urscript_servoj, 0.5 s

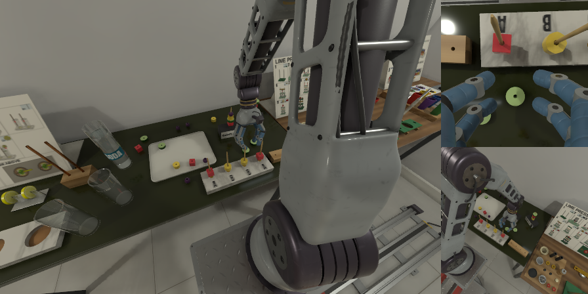R joints 13 24 123 -6 53 -99, 653 -103 74, -35 0 -94, 0 100 0, 43, tips 18 -30 146, 18 29 147, -18 30 146, -18 -30 147. Torso joints 350. Base. Head -21 48. Camera 306 162 519, 62 -24 -75, -36 -93 0
servoj([0.2291, 0.4173, 2.1407, -0.1012, 0.9313, -1.7256])
rq_move(168)
set_thumb([0.018, -0.030, 0.146])
set_index([0.018, 0.029, 0.147])
set_middle([-0.018, 0.030, 0.146])
set_ring([-0.018, -0.030, 0.147])
set_torso([0.350])
set_base([0.000, 0.000, 0.0000])
set_head([-0.3695, 0.8444])

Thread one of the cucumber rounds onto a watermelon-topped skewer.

servoj([0.2320, 0.4699, 2.1521, -0.1073, 0.8610, -1.7194])
rq_move(167)
set_thumb([0.018, -0.029, 0.146])
set_index([0.018, 0.030, 0.147])
